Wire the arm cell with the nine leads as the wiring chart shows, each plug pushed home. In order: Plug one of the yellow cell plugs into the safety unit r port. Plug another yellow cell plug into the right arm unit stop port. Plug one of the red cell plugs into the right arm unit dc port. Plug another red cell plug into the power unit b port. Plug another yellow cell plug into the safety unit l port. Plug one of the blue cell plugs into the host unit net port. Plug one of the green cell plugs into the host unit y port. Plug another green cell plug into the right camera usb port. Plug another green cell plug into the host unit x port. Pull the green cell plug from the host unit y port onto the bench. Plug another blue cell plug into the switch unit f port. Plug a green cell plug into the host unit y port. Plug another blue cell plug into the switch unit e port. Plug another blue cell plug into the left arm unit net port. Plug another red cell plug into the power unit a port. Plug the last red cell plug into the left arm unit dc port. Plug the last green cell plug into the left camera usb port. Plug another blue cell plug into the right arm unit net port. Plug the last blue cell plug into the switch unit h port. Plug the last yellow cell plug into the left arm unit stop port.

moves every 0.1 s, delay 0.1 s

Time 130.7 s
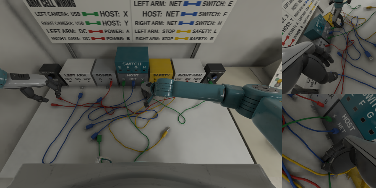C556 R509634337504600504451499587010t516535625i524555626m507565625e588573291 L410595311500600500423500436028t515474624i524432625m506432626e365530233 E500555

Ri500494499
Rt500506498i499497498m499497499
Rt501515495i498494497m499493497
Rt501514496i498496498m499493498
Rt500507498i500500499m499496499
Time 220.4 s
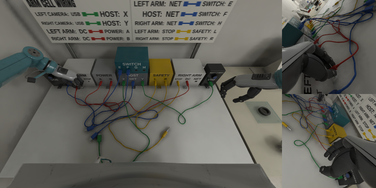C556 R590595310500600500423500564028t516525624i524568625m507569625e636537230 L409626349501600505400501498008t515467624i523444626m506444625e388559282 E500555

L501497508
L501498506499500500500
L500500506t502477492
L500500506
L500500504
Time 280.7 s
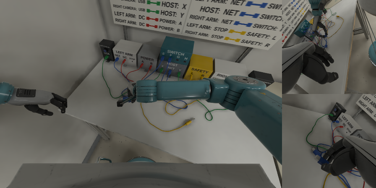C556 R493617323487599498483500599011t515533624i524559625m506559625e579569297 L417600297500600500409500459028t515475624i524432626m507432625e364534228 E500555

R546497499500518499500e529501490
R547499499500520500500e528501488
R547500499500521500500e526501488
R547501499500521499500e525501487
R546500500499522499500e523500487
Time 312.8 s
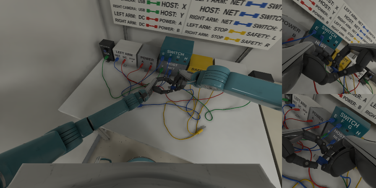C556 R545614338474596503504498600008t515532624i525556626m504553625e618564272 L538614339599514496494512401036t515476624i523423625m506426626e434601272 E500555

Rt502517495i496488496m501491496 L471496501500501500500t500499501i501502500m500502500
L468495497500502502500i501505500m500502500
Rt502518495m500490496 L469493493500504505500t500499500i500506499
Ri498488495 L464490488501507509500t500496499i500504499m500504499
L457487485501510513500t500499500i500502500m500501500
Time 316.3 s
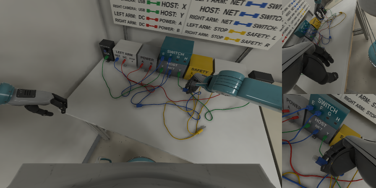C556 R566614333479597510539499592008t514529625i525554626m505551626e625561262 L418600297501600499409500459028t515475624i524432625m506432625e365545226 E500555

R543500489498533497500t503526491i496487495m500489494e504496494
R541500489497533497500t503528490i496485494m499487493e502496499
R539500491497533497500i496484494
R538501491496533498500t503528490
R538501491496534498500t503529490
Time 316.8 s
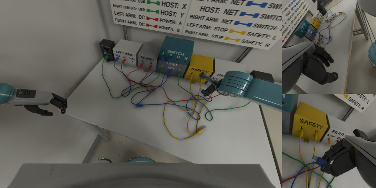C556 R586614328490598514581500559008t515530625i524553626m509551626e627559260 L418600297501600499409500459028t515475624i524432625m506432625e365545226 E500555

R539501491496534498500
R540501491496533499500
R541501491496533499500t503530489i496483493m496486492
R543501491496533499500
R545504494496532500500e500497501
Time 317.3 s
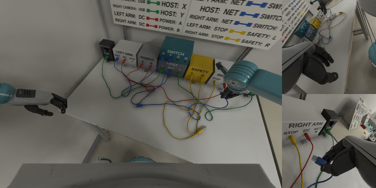C556 R608615323499599511600501501008t515530625i523554627m508551626e626560260 L418600297501600499409500459028t515475624i524432625m506432625e365545226 E500555

R545508498497529501500e499497503
R538513505498523501500
R529517510498516500500
R517518513499508500500
R509515512
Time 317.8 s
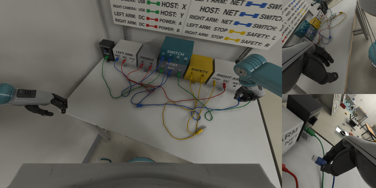C556 R628621325501600505591501458008t515530625i523554627m508551626e624561263 L418600297501600499409500459028t515475624i524432625m506432625e365545226 E500555

R504508507
hold
R499500500500500499500
hold
hold
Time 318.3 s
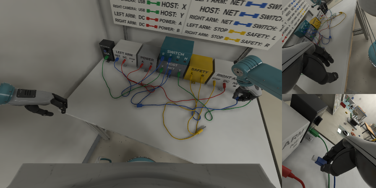C556 R629624327502600505591501458008t515530625i523554627m508551626e622563266 L418600297501600499409500459028t515475624i524432625m506432625e365545226 E500555

R503500509
R506499518500501500500
R507499522500502500500
R506499521
R505500516
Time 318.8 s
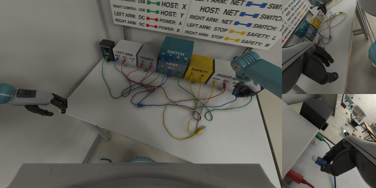C556 R631624334501600505590501456008t515530625i523554627m508551626e619564271 L418600297501600499409500459028t515475624i524432625m506432625e365545226 E500555

R504500512
hold
hold
hold
R501500500
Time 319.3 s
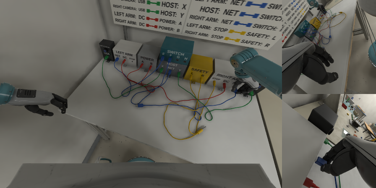C556 R633624338502600505590501456008t515530625i523554627m508551626e615564276 L418600297501600499409500459028t515475624i524432625m506432625e365545226 E500555

hold
hold
R501500500
R502499501
R502499502
R501500503
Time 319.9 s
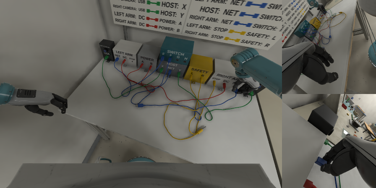C556 R633624339502600505590501456008t515530625i523554627m508551626e615564276 L418600297501600499409500459028t515475624i524432625m506432625e365545226 E500555

R501500503
R501500504
R502500505
R501499505
hold
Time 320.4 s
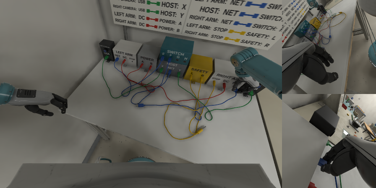C556 R634624340502600504590500456008t514530625i522554627m508551626e614564277 L418600297501600499409500459028t515475624i524432625m506432625e365545226 E500555

hold
hold
R499499501
R498499498
R498500495
R498501493
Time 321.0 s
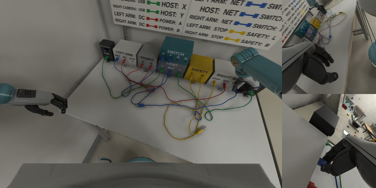C556 R633624339502600505590501456008t514530625i522554627m508551626e615564276 L418600297501600499409500459028t515475624i524432625m506432625e365545226 E500555

R499502495 L500500500
R500501498
hold
hold
hold
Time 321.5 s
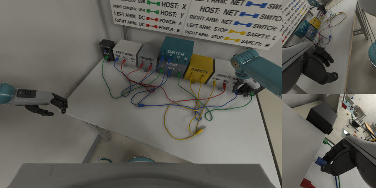C556 R633624338502600505590501456008t514530625i522554627m508551626e616564275 L418600297501600499409500459028t515475624i524432625m506432625e365545226 E500555

hold
R500501502
R501501503
R501500503
R502500503
R501500503
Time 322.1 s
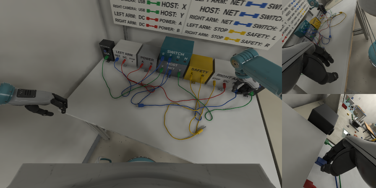C556 R633625339502600505590501456008t514530625i522554627m508551626e615564275 L418600297501600499409500459028t515475624i524432625m506432625e365545226 E500555

R501500503
R501500503
R501500503
hold
hold
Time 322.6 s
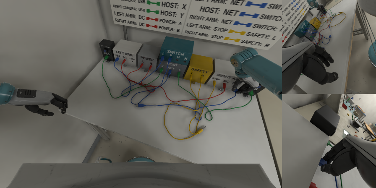C556 R634625340502600505590501456008t514530625i522554627m508551626e614564277 L418600297501600499409500459028t515475624i524432625m506432625e365545226 E500555

R500499502
R501499502
R501499503
R501499505
hold
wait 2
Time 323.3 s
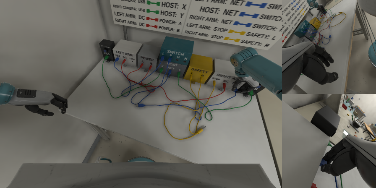C556 R634625340502600504590500456008t514530625i522554627m508551626e613564278 L418600297501600499409500459028t515475624i524432625m506432625e365545226 E500555

R499499503
R498499503
R498499503
R497499504
R498499505
R499499507
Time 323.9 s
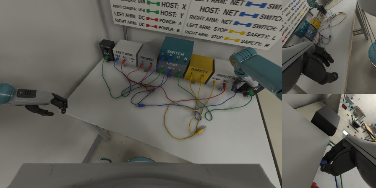C556 R634625341502600504590500456008t515530625i522554627m508551626e613564278 L418600297501600499409500459028t515475624i524432625m506432625e365545226 E500555

hold
hold
hold
R500499506t504537484i496479491m496483491
R501499509t504539483i496478490m496482490
R501499511
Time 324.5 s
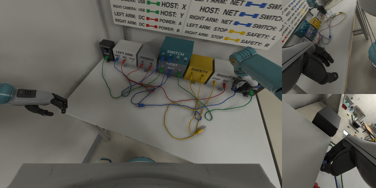C556 R634625342502600504590500456008t515530625i523554627m508550625e612564279 L418600297501600499409500459028t515475624i524432625m506432625e365545226 E500555

R501499512t505540482
R501499511
hold
R499499508
hold
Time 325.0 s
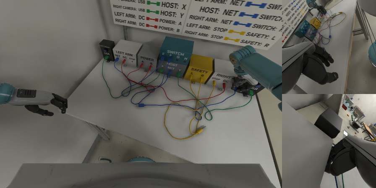C555 R635625343502600503590500456007t514530625i524553627m507550626e610564281 L418600297501600500409500459028t515475624i524432625m506432625e365545226 E500555

R499499507i494478490m497481489
R498500501
R498500496
R498500495
Rt504539483
R498500498t502530489i496486494m499490493
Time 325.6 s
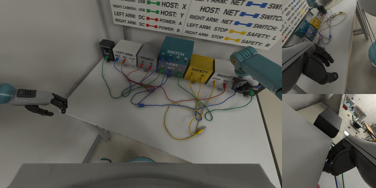C556 R634625342502600505590501456007t515530625i524553627m506550626e612564278 L417600297501600499409500459028t515475624i524432625m506432625e365545226 E500555

R498498499t500511496i499502498m500508499
R496489495t499497499i501513499m500516500e507493497
R494478491500499500500t499495499i501514499m499517500
R491473487500492500500t499492500i500513499m498514500
R486476486500483501500t500495500i499506499m499506500
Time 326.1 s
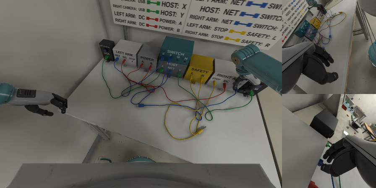C556 R633620340502600505590500457019t515529624i524564626m507563625e615562277 L418600297501600499409500459028t515475624i524432625m506432625e365545226 E500555

R484482485499475501500t500499500i499501500
R483485486499470500500
R483488488499467500500
R484490489499467500500i500499500
R485492489499467500500
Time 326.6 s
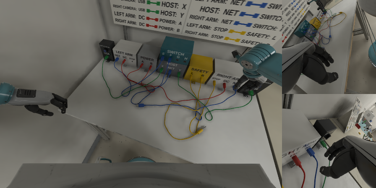C556 R625610333500600505600500502029t515525624i524569626m506569625e626556262 L418600297501600499409500459028t515475624i524432625m506432625e365545226 E500555

R485493490499467501500
R485494490499467501500
R485494491499468500500
R485494491499468500500
R485494491500467500500
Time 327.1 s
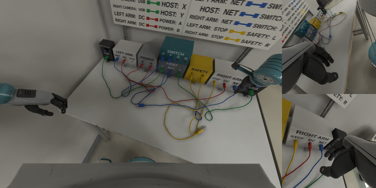C556 R616606327498600502577500564028t515525624i524568625m506569625e634546246 L418600297501600499409500459028t515475624i524432625m506432625e365545226 E500555

R486493490500467500500
R486493491500468500500
R486494491500468500500
R486494491500467500500
R486493491500467500500
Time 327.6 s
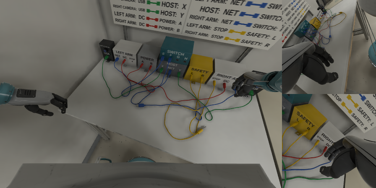C556 R608603322498600501532500595028t515525624i524568625m506569625e636538236 L418600297501600499409500459028t515475624i524432625m506432625e365545226 E500555

R485493491500467500500
R485494490500467500500
R485494490500467500500
R484493490500468500500e500501498
R482492489500468500500
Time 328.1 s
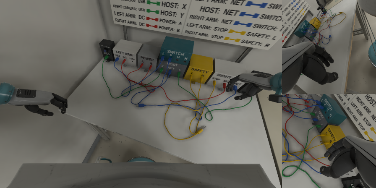C556 R600599317499600500472500596028t515525624i524568625m506569625e636533230 L418600297501600499409500459028t515475624i524432625m506432625e365545226 E500555

R482493488500470499500
R484494489500474499500
R486495491500479500500
R489496492500485500500
R494498495499492500500
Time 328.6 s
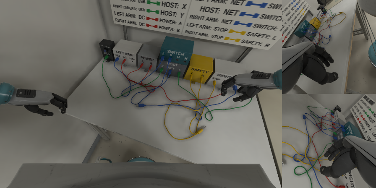C556 R591596312500600501429500571028t515525624i524568625m506569625e636534231 L418600297501600499409500459028t515475624i524432625m506432625e365545226 E500555

hold
R500500500
R500500500500500500500
hold
L501499501501500499500
L505497505502500498500
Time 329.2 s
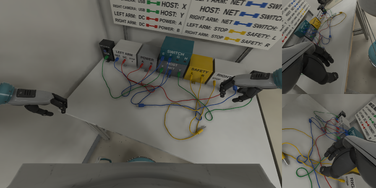C556 R590595310500600500424500565028t515525624i524568625m506569625e636534231 L418600297501600499409500459028t515475624i524432625m506432625e365545226 E500555

L510495509503500496500
L516492514504500494500
L521489519505500492500
L526485524506500490500
L532483528507499488500
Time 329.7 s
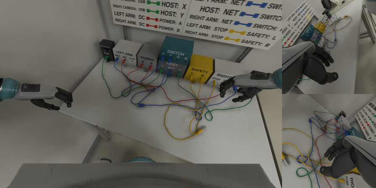C556 R590595310500600500424500565028t515525624i524568625m506569625e636534231 L425597303509599505409511459028t515475624i524432625m506432625e364543231 E500555

L537480531508498485500
L540478534508496484500
Re501500500 L543477537507494483500e507490537
L546477539506492482500
L547479541505489481500
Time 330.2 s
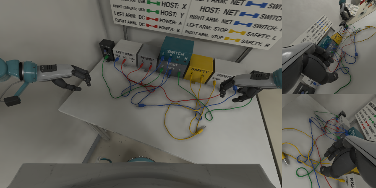C556 R590595310500600500424500565028t515525624i524568625m506569625e636534231 L445585321534592519418539458028t515475624i524432625m506432625e366536248 E500555

L547481542504487482500
L546487542502484483500
L544493541500481485500e525502546
L541501538497479488500e530509545
L538511533494478491500e532512542
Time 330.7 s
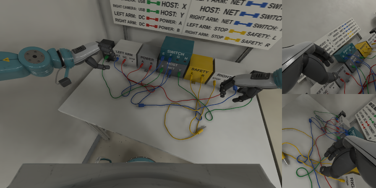C556 R590595310500600500424500565028t515525624i524568625m506569625e636534231 L471576343554577534447562442028t515475624i524432625m506432625e377534272 E500555

L535519526492478493500e537515540
L533527518490477497500e539519536
L530534509487477501500e541521532
L527539499485479504500e543521528
L524541489484481507500e542521523
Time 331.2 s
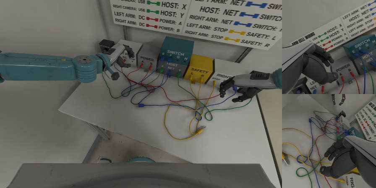C556 R590595310500600500424500565028t515525624i524568625m506569625e636534231 L489588356545580541481553417028t515475624i524432625m506432625e396543293 E500555

L521540480484484510500e541521518
L518538473483486511500e540520514
L516534468484488512500e537520510
L513529465485491513500e535517507
L511524465486494513500e532514505
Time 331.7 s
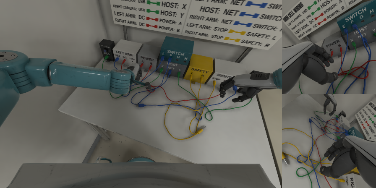C556 R590595310500600500424500565028t515525624i524568625m506569625e636534231 L498609344520595524501524403028t515475624i524432625m506432625e418554302 E500555

L509518467487496512500e528512503
L506514471489497510500e523511501
L504509476491498508500
L503506481494499506500
L502503488496499504500
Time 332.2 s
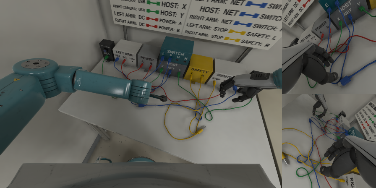C556 R590595310500600500424500565028t515525624i524568625m506569625e636534231 L502619326498600502506502400028t515475624i524432625m506432625e432560303 E500555

L501502495
hold
hold
L503505500500501500500i500501500m500501500
L506512500500502501500t500499500
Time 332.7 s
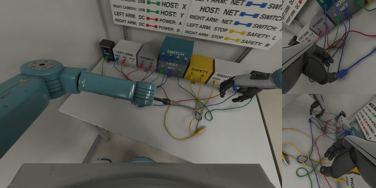C556 R590595310500600500424500565028t515525624i524568625m506569625e636534231 L502620324495600500506500400028t515475624i524432625m506432625e433561303 E500555

L507518500500503501500t501491498i499505499m500504499
L506521500t500499500i500501500m500500501
L504522500t501492498i500504499m500504499
L501521500t499502501i500500501m500500501
L500515500t500497500i500502500m500503499
